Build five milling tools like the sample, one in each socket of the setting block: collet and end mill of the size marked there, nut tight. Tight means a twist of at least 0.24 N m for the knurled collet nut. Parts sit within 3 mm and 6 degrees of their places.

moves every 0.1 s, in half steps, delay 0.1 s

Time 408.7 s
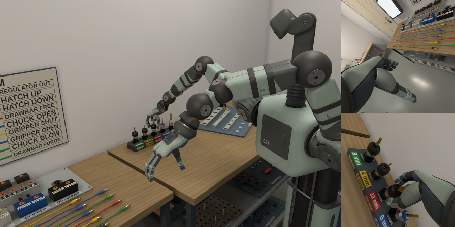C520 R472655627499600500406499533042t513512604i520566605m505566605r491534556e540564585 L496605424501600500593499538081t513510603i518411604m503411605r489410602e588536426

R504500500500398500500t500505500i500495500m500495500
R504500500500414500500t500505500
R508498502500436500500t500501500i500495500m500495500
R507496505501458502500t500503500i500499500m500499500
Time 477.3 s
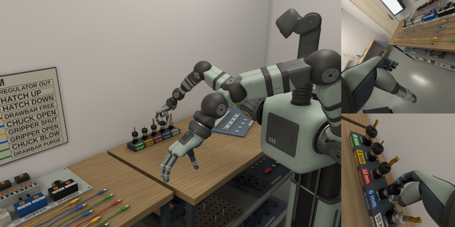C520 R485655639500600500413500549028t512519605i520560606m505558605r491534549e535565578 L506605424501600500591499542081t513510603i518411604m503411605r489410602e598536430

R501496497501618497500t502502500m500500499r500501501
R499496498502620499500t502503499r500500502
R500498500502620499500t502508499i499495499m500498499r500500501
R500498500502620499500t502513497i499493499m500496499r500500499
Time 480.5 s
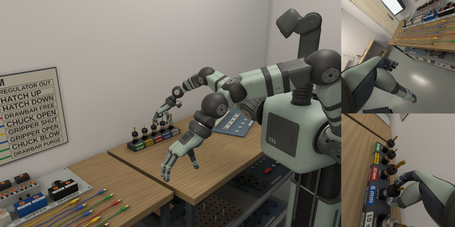C520 R484655638500600500403500478036t513515604i520563606m505564606r491534555e549585601 L506605424501600500591499542081t513510603i518411604m503411605r489410602e598536430

R505498502501450502500t500501500i500499500m500499500
R506494504500470500500t501511498i499495499m500496499r500500499
R505496497500498500500t502523494i498489497m500490496r500500498
R504496496502524499500t502528490i498485495m500487495e493462495
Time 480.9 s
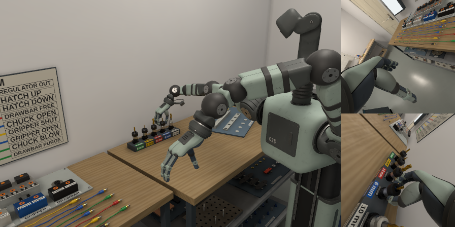C520 R484655639499600500413499451030t513518604i520560606m505561605r491534555e553598605 L506605424501600500591499542081t513510603i518411604m503411605r489410602e598536430

R506496495500544500500t502524492i499486496m500491497r500500498
R504496496498556501500t503523493i499486496m499490497r500500498
R503494496498564501500t504516496i499490498m499493498r500500498
R504494498500576500500t505511498i498493499m500496499r500500498
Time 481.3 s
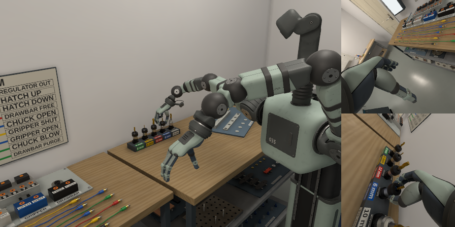C520 R484655639500600500403500475026t510520604i521559605m505558604r491534552e548584600 L506605424501600500591499542081t513510603i518411604m503411605r489410602e598536430

R504494498502586499500t505508498i499495499m500497499r500500498
R504496498501598497500t504506499i499495499m500498500r500501498
R503496496499608498500t502504499i499496499m500499500r500501498
R503496496502616499500
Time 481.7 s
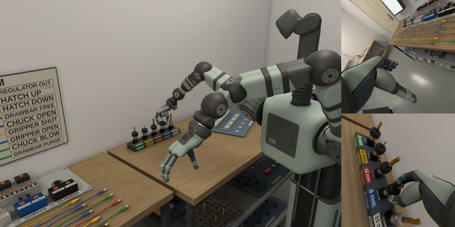C520 R484655639500600500406500534027t512519604i520559605m505558605r491535550e538568584 L506605424501600500591499542081t513510603i518411604m503411605r489410602e598536430

R501498497502618499500t502505499i499495499
R501498497502620499500t502507499
R500496500502620499500t502511498i499493499m500497499
R500498500502618499500t503512498m500496499r500501499
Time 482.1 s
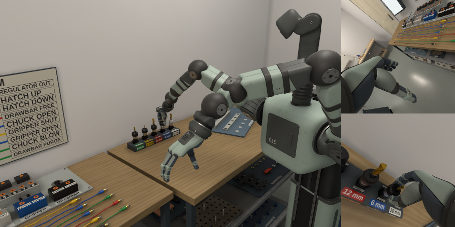C520 R485655639500600500463500593028t512518604i520559605m505558605r491535548e530565569 L506605424501600501591499542081t513510603i518411604m503411605r489410602e598536431

R500498500502620499500t503511498
R499498498500608500500t503509498i499495498m500498499
R501498497500590500500t503507499i500496499
R502498499498560501500t501503500i500498500m500499500
